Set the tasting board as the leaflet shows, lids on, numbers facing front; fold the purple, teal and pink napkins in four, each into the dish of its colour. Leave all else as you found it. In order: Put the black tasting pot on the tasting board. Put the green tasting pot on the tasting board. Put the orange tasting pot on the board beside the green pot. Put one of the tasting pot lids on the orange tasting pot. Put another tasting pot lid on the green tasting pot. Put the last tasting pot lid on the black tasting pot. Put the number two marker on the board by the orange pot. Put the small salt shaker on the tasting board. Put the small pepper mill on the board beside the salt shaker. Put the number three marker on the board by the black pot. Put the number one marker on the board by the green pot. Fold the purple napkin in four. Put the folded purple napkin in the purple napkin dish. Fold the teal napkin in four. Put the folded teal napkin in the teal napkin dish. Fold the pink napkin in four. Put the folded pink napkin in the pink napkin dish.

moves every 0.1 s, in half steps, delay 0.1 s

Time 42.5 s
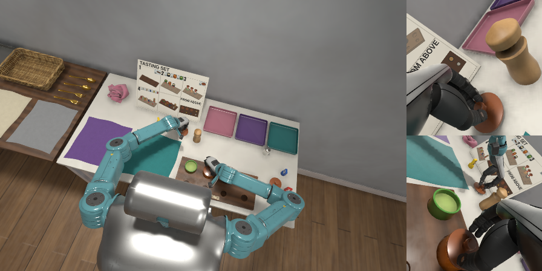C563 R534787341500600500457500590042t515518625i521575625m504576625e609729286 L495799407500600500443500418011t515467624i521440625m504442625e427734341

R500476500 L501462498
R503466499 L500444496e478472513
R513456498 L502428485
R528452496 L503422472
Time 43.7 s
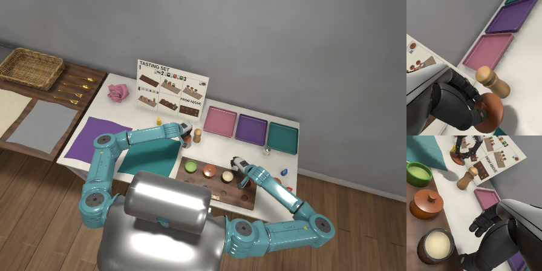C563 R569775337500600500463500593045t515517625i521577625m504577625e622710261 L500778384500600500444500417011t515467624i521440625m504442625e416729342

R601502486500506500500 L514494441
R601502486t500499500i500501500m500501500 L515496439
R602502488500504500500 L515496439
R602502488501506498500t500498500i500501500 L515496439
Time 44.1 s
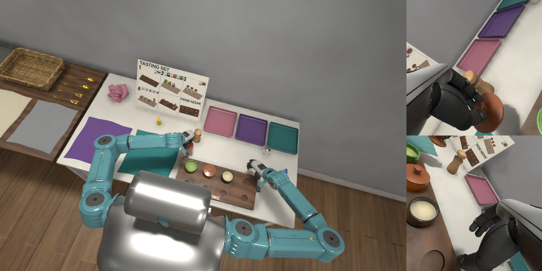C563 R591775335499600500466500594046t515516625i521577625m504578625e623704250 L503777371500600500444500417011t515467624i521440625m504442625e415731341

R602502488499506497500 L517494440
R602502488498506499500i500501500m500501500 L517494440
R600502487500504500500 L514496441
R599504486500504500500i500501500 L514498441e520506498
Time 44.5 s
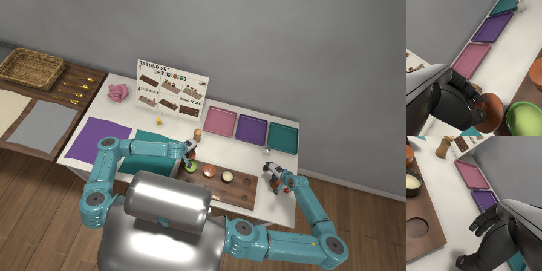C563 R612776333500600500470500595049t515515625i521578625m504579625e623700245 L506776359500600500444500417011t515467624i521440625m504442625e418733341

R589516490500504500500 L514504445t502486496i500511496m500505497
R574530493500504500500 L512514456
R545548494 L506526474
R517554499 L502532489
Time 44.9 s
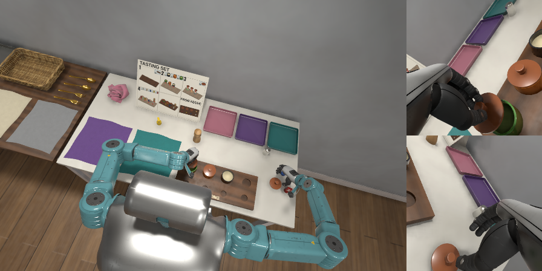C563 R628779331499600500472500596049t515515625i521579625m504579625e623701246 L509777349500600500444500417011t515467624i522440625m504442625e422736340

R503544499 L498526499
R500528500 L500518500
R501514498 L500508500
hold
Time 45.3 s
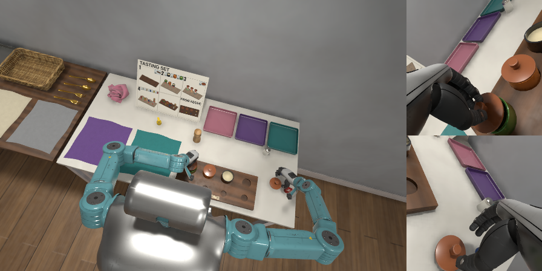C563 R631788330499600500473500596049t515515625i521579625m504579625e623704249 L509782348500600500444500417011t515467624i522441625m504443625e422739338

hold
hold
R499506502i500499500m500499500 L500502500
R499514502t501502500i500498500m500498500 L500506500
R498524499t501505499 L500510500
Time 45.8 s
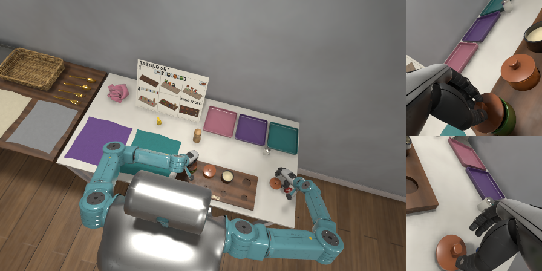C563 R631789330500600500473500596049t515515625i521579625m504579625e623705249 L509783348500600500443500418011t515467624i522441625m504443625e422739338

R501530498t500502500i500498500m500498500 L500514500
R500534500t500502500 L500514500
R497532501t500506499i500495499m500497499 L500514500
R500528500t500501500i500499500m500499500 L500512500t503485495m500504499
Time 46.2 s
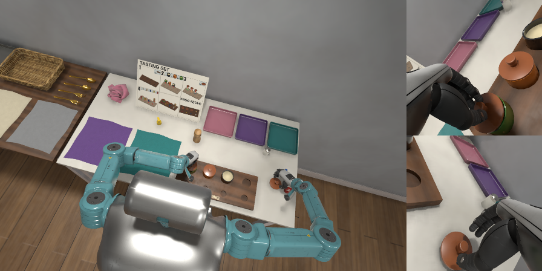C563 R631795330499600500473500596044t515518624i521577625m504577625e623707251 L509785348500600500443500418011t515467624i522441625m504443624e422740337

R500520500t500505500i500497500m500498500 L500510500
R500510500t500498501i500500501 L500506500
Rt500499500
hold
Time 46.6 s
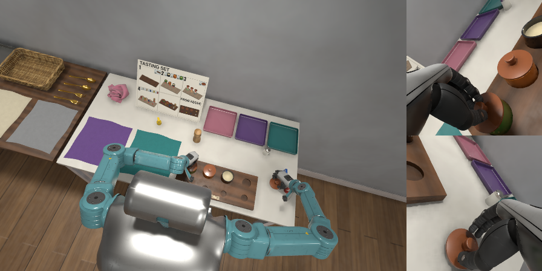C563 R630799330500600500473500596038t515521624i521574625m504575625e622709253 L509787348500600500444500417011t515468624i522441625m504443625e422741337

Rt500503500i500497500m500497500
Rt500505500i500494500m500495500
Ri500494500
Rt500504500i500494500m500495500
Rt500504500i500494500m500495500
